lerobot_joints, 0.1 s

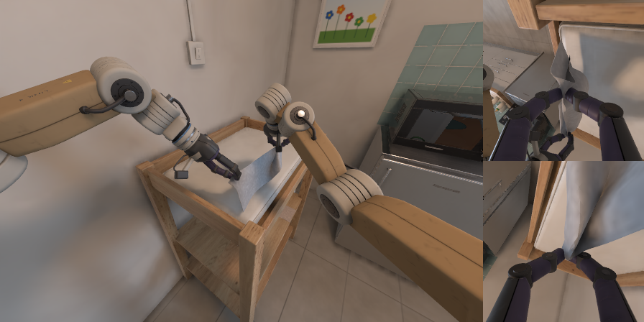R joints 74 2 -25 68 -18 -112 -42, 625 -259 1026, 49 -41 -77, 41 89 -21, 0, tips 0 -5 146, 0 8 148. L joints 109 5 -83 64 -67 28 28, 462 -55 1027, -1 -64 -77, 68 56 -47, 0, tips 0 8 145, 0 -7 146. Torso joints 416. Head -10 33. Camera 119 -16 1305, 82 -15 -55, -17 -98 0
{"right_j1.pos": 73.8, "right_j2.pos": 1.7, "right_j3.pos": -24.6, "right_j4.pos": 67.8, "right_j5.pos": -18.1, "right_j6.pos": -111.5, "right_j7.pos": -41.5, "right_grip.pos": 0, "right_thumb_x.pos": 0.0, "right_thumb_y.pos": -4.7, "right_thumb_z.pos": 145.7, "right_index_x.pos": 0.0, "right_index_y.pos": 8.0, "right_index_z.pos": 148.2, "left_j1.pos": 108.7, "left_j2.pos": 5.3, "left_j3.pos": -83.2, "left_j4.pos": 64.2, "left_j5.pos": -66.7, "left_j6.pos": 28.3, "left_j7.pos": 28.4, "left_grip.pos": 0, "left_thumb_x.pos": 0.0, "left_thumb_y.pos": 8.2, "left_thumb_z.pos": 145.2, "left_index_x.pos": 0.0, "left_index_y.pos": -7.4, "left_index_z.pos": 145.6, "t1.pos": 416.4, "pan.pos": -10.1, "tilt.pos": 33.1}

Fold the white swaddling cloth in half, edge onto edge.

{"right_j1.pos": 73.8, "right_j2.pos": 1.7, "right_j3.pos": -24.6, "right_j4.pos": 67.8, "right_j5.pos": -18.1, "right_j6.pos": -111.5, "right_j7.pos": -41.5, "right_grip.pos": 0, "right_thumb_x.pos": 0.0, "right_thumb_y.pos": 9.2, "right_thumb_z.pos": 138.8, "right_index_x.pos": 0.0, "right_index_y.pos": -17.5, "right_index_z.pos": 134.9, "left_j1.pos": 108.7, "left_j2.pos": 5.4, "left_j3.pos": -83.2, "left_j4.pos": 64.2, "left_j5.pos": -66.7, "left_j6.pos": 28.3, "left_j7.pos": 28.4, "left_grip.pos": 0, "left_thumb_x.pos": 0.0, "left_thumb_y.pos": -4.8, "left_thumb_z.pos": 138.6, "left_index_x.pos": 0.0, "left_index_y.pos": 11.4, "left_index_z.pos": 135.9, "t1.pos": 416.4, "pan.pos": -10.0, "tilt.pos": 33.1}
